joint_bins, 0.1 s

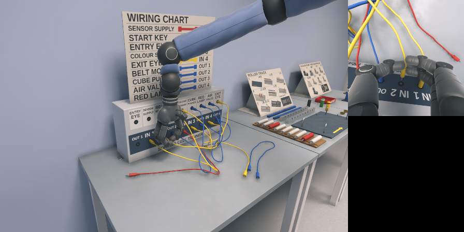R joints 78 40 -104 90 -67 -13 59, 786 -267 76, 5 -2 -100, 17 99 -1, 0, tips 0 -13 158, 15 7 160, -15 10 161. Torso joints 847. Base. Camera 294 329 493, 58 -74 -36, -79 -61 -1

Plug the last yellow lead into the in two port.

128 128 128 127 128 129 126 0 128 128 128 128 128 128 128 128 128 128 128 128 128
